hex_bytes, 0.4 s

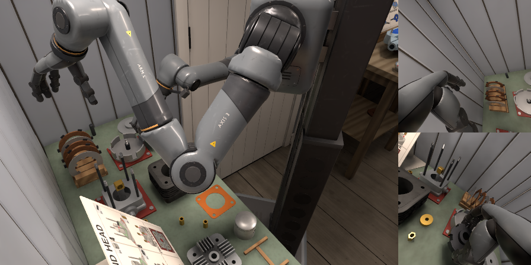R -171 644 754, 0 100 1, -89 1 -46, 54, tips 17 12 124, 27 82 125, 6 82 124, -14 43 56. L -303 376 565, 0 100 0, 93 0 -36, 96, tips 17 13 122, 29 -106 123, 6 -107 125, -18 -107 121. Base. Camera 743, -1 66 75, 100 2 0

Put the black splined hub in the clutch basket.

74BA697FC7F080174E988800800800800800800800800800800800800800800800800800800000800800800800800800800800800800800800800800800
